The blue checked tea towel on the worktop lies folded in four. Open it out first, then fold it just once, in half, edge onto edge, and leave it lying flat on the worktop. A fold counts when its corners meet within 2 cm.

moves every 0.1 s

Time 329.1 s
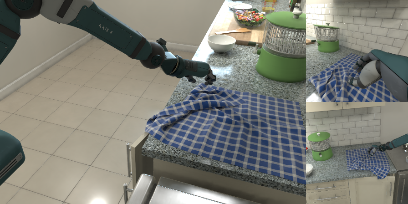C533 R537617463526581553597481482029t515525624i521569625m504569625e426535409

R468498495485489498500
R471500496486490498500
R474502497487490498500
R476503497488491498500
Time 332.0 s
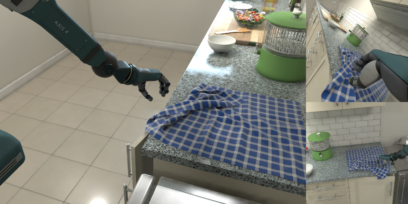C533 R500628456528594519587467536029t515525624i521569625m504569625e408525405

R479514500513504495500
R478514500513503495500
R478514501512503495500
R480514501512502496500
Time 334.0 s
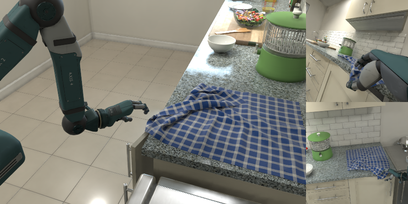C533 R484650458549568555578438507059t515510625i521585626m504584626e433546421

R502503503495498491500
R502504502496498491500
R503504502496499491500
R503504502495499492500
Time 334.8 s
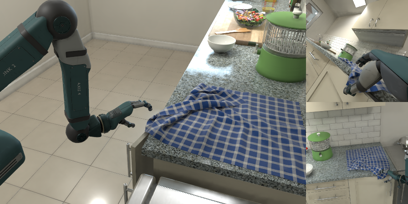C533 R486653459562561549561423519078t515501625i521593626m504593626e439555426

R506503503497500494500
R506503502497500494500
R507504502497500494500
R507504502498500495500
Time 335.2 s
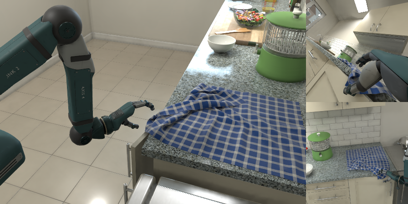C533 R489654460568558546554419522078t515501625i521593626m504593626e441559427

R507503502498500495500
R508503502498500495500
R510502502498501496500
R511502502
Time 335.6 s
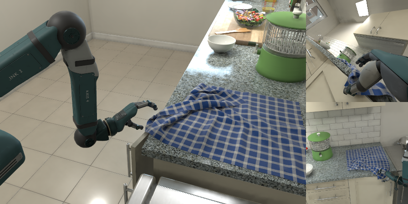C533 R493655461572554544549416524078t515501625i521593626m504593626e442562427

R512501501499501499500
R511499501
R507497500
R503494500
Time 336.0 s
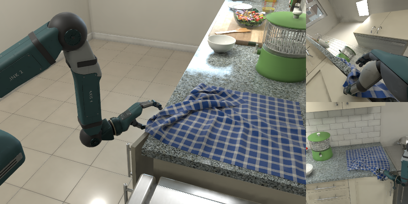C533 R497655462573554542548416524078t515501625i521593626m504593626e443562427

R499491500
R498490500
hold
hold
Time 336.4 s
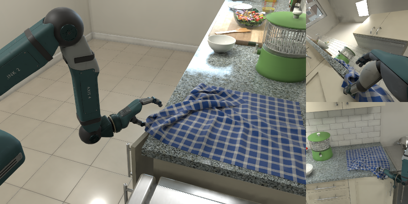C533 R497652462573554543548416524078t515500625i521593626m504593626e441559426

R500500500
hold
Rt500504500i500496500m500495500
R499499499
R499498499t500504500i500496500
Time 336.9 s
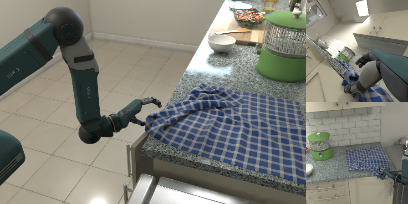C533 R496652461572554542548416525071t515504625i521590626m504589626e441559426

R499498499t500504500i500496500m500495500
R499498500t500504500i500496500m500495500
R499498500t500504500i500496500m500495500
R499498500t500504500i500496500m500495500
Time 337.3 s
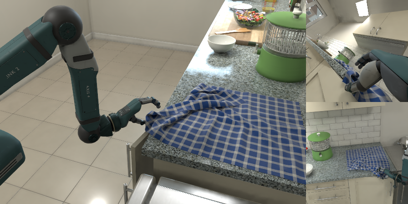C533 R496651461572554543548416525062t515508625i521585626m504584626e441558426

R499498500t500504500i500495500m500495500
R499498500t500504500i500495500m500495500
Rt500504500i500495500m500494500
Rt500504500i500495500m500494500
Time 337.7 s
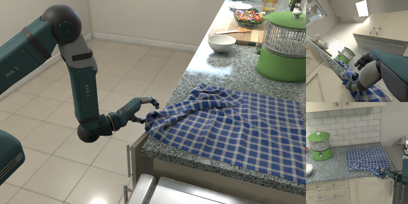C533 R496650461572554543548416525051t515512625i521579626m504577626e440557426

Rt500504500i500495500m500494500
Rt500504500i500495500m500494500
Rt500504500i500494500m500494500
Rt500504500i500494500m500494500
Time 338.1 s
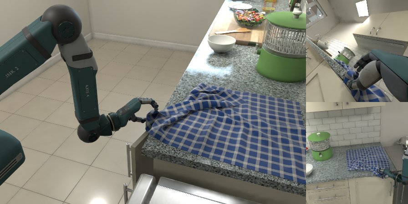C533 R496650461572554543548416525039t515517625i521572626m504569626e440557426

Rt500505500i500494500m500494500
Rt500505500i500494500m500494500
Rt500505500i500494500m500494500
Rt500505500i500494500m500494500
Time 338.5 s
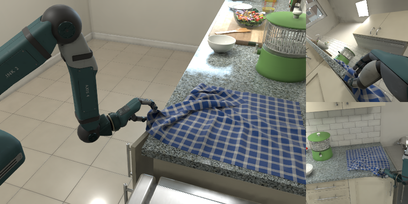C533 R496650461572554543548416525026t516523625i521565626m504562626e440557426

Rt500505500i500494500m500494500
Rt500506500i500494500m500494500
Rt500506500i500494500m500494500
Rt500506500i500494500m500493500
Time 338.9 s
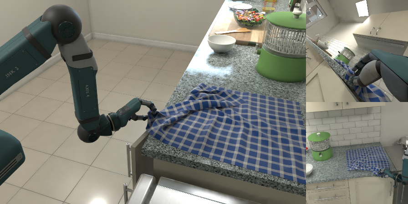C533 R496650461572554543548416525012t516529625i521558626m504555626e440557426

Rt499506499i500493499m500493499
Rt499506499i500493499m500493499
Rt500506500i500494499
Ri500495499
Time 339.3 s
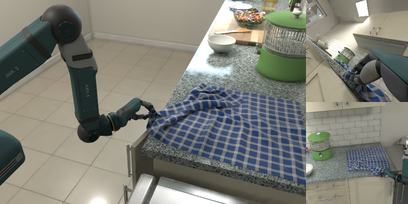C533 R496650461572554543548416525002t515533625i521552626m504548626e440557426

Rt500506500i500495499
Rt500505499i500498499m500498499
R500499499500500501500t500513496i499493497m500495498
R499496497501500503500t502526490i498484493m501491495
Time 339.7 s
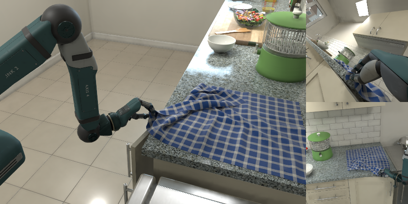C533 R496650461572555543549416524000t516534625i521551625m503548626e440557425

R498493495502501506500t504539481i497475488m502486492
R497491495502501507500t505543476i497472484m502485490
R497490495502501507500
R498490495502501506500t505544475i496473484
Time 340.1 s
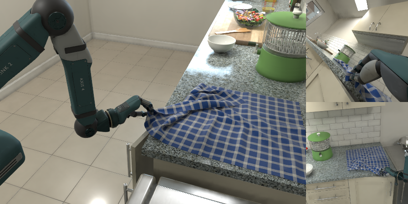C533 R494646459567560544557421521000t516535625i521549625m504547625e437551423

R498491495502501507500
R498491496502501507500t505543476
R498491496502501507500
R497491496502501507500
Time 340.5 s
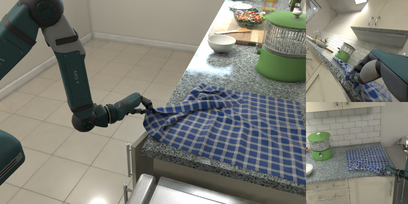C533 R493643457562565545565426518000t516535625i521549625m504547625e433545419

R498492496501501506500
R498494497
hold
R500500500
hold
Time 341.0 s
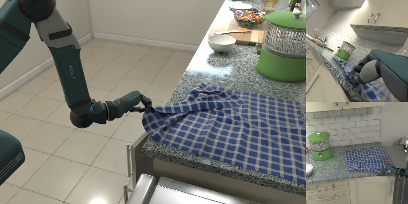C533 R492642457559567545568428517000t516535625i521549625m504547625e429541417

hold
hold
R500499499501500501500
R501496494503502503500
R503492489505503505500
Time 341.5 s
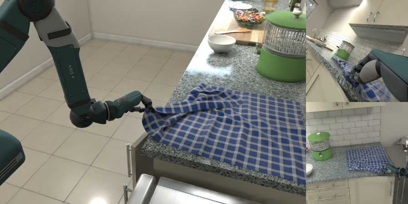C533 R493641455558567545570430514000t516535625i521549625m504547625e429540417

R504489486506504507500
R504489484506505507500
R504489483506505507500
R503490483506506507500
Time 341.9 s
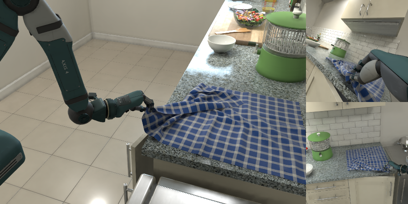C533 R494636449555569548577436503000t516535625i522549625m504547625e425535411

R503490483506506507500
R503490483506506507500
R504488483506506507500
R504488484506506507500
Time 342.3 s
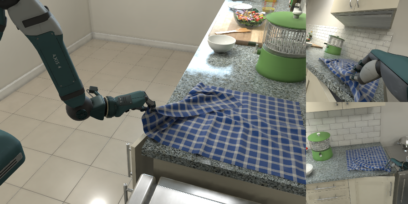C533 R495632443552570550583445492000t516535625i522549625m504547625e419530406

R504489484507506506500
R505491484507506506500
R508492484507507506500
R510492483507507506500
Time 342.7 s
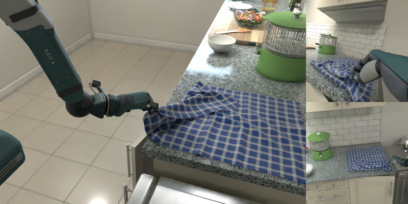C533 R498628437550569552586453479000t516535625i522549625m504547625e414527402

R511492483508507505500
R513492483508507505500
R514492483508507504500
R515493482508508504500
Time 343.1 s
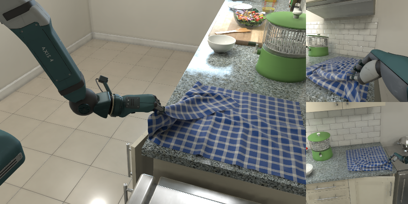C533 R503625430551566555586462466000t516535625i522549625m504547625e412525399

R515494483509508504500
R516494483509508504500
R515494483509508504500
R515493482509508504500
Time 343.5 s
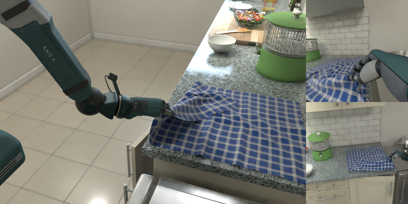C533 R509623424553562558584473452000t516535625i522549625m504547625e412525397

R516494482509508504500
R518494482509508504500
R518495483509507503500
R518495483509507503500
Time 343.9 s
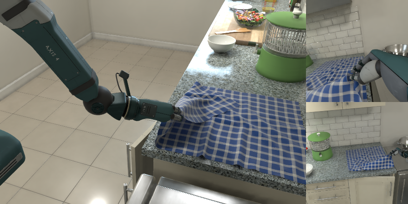C533 R516620418556557560579484441000t516535625i522549625m504547625e413525395

R518497484509507503500
R518498485509507503500
R520499484509507502500
R521500484508507502500
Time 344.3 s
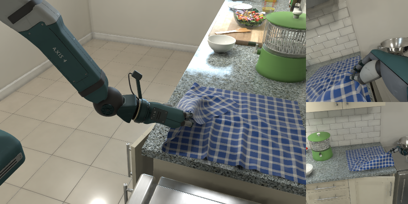C533 R524619412560551562573495432000t516535625i522549625m504547625e416527394

R523502484508507502500
R524503484508507501500
R525503485509507501500
R525503485509507501500
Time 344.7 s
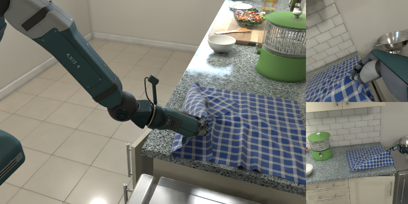C533 R534620407565545562567506426000t516535625i522549625m504547625e422530392

R525503485509506501500
R525504485508506501500
R524503486508506501500
R521502487507505501500
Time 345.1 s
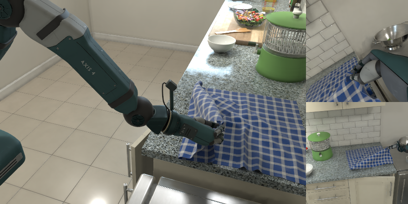C533 R545621402569539561560516422000t516535625i522549625m504547625e429535391

R512501492505504501500
R504500496
hold
hold
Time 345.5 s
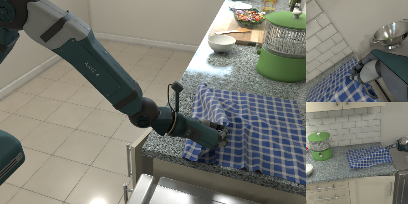C533 R547621400570537561559519421000t516535625i522549625m504547625e431536390

hold
hold
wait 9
R502501500
R509504498499500500500
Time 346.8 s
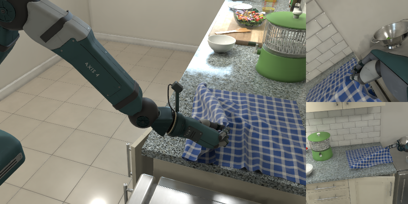C533 R547621400570537561559518421000t516535625i522549625m504547625e431536390

R518507497498500501500
R525509497497499502500
R528509498
R528509498498499502500
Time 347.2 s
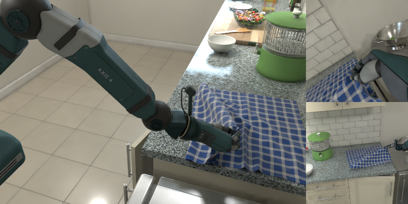C533 R556625399569540560559517421000t516535625i522549625m504547625e437542390

R528509497497499502500
R527509497497499502500
R525510497497499501500
R523510497497499501500
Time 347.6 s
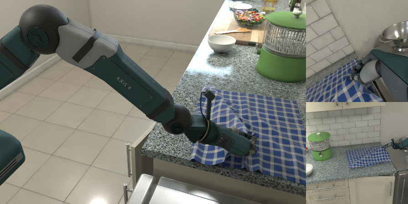C533 R567629399567545560560515421000t516535625i522549625m504547625e444549390

R521511498497499502500
R519512498497499502500
R517513499496498502500
R516513501496498502500
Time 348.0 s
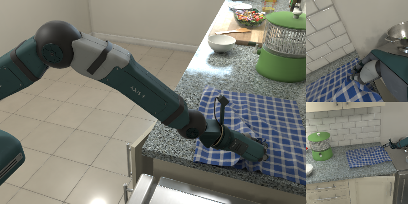C533 R575634399564549559561513422000t516535625i522549625m504547625e450557390

R516513503497498502500
R514514503497498502500
R512514501496498502500
R509515501496498502500
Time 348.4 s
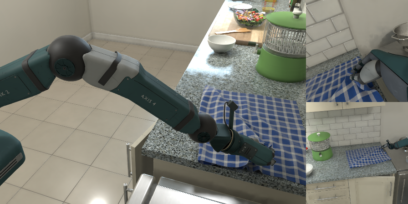C533 R581640400560554558563512424000t516535625i522549625m504547625e454565390

R507514501497498501500
R504509501
R501503500
hold
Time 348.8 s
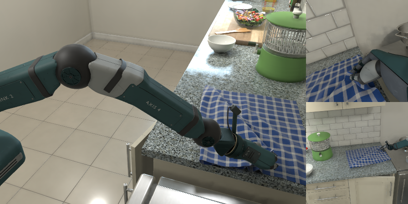C533 R583644400559557558565510424000t516535625i522549625m504547625e456569390

hold
hold
R504495500502501499500
R509489500504502497500
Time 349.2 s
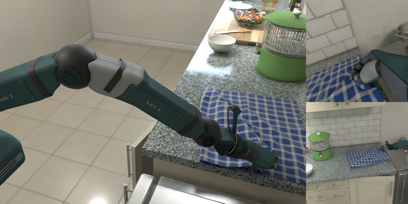C533 R584643400560555558564511424000t516535625i522549625m504547625e456569390

R512487500505503496500
R512488500506503496500
R512489500506503496500
R513492500506503496500
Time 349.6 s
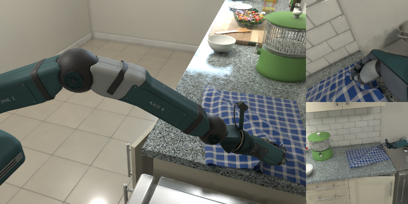C533 R589637400565547560562513422000t516535625i522549625m504547625e457572390

R515496501506503496500
R516499503506502496500
R517501504505502496500
R517503504505502496500
